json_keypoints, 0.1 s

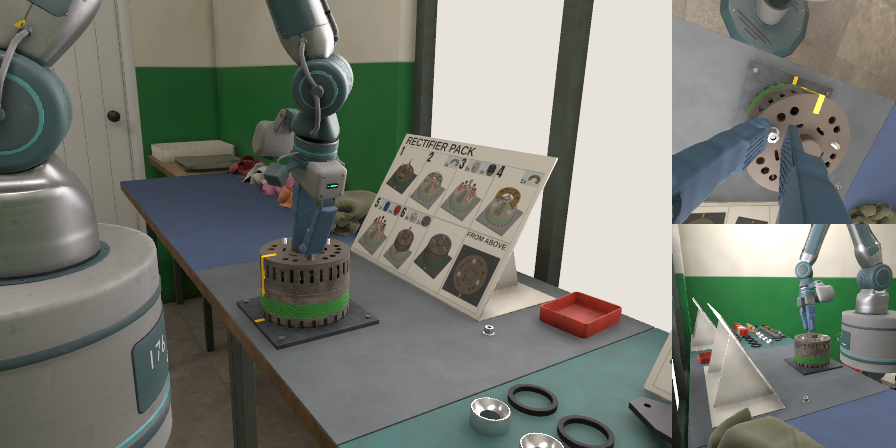R 363 163 147, -11 24 -96, -39 88 26, 16. Camera 328 -631 399, 10 96 -27, 99 -11 0
{"arm": {"points": [375.8, 134.0, 262.6, 369.8, 146.5, 142.0, 355.6, 178.7, 151.6]}}

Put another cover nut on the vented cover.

{"arm": {"points": [387.3, 132.0, 268.7, 381.9, 143.7, 148.0, 367.1, 175.7, 157.2]}}
